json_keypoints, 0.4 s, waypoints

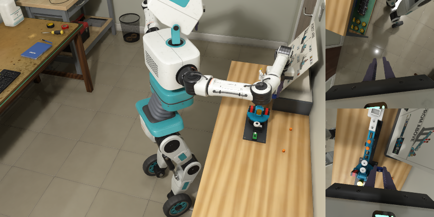R 500 -310 998, 0 0 -100, 85 -53 0, 22. L 399 419 1063, 0 0 -100, -99 16 0, 23. Base. Camera -533 -1307 2110, 27 69 -67, 92 -40 -4
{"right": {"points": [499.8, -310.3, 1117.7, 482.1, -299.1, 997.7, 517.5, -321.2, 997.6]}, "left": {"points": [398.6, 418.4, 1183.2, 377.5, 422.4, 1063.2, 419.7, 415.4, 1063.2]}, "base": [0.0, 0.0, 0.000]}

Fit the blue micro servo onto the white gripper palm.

{"right": {"points": [542.9, -188.6, 1135.3, 535.2, -181.9, 1015.3, 551.7, -194.5, 1015.3]}, "left": {"points": [398.4, 418.7, 1182.8, 377.3, 422.6, 1062.9, 419.4, 415.6, 1062.8]}}
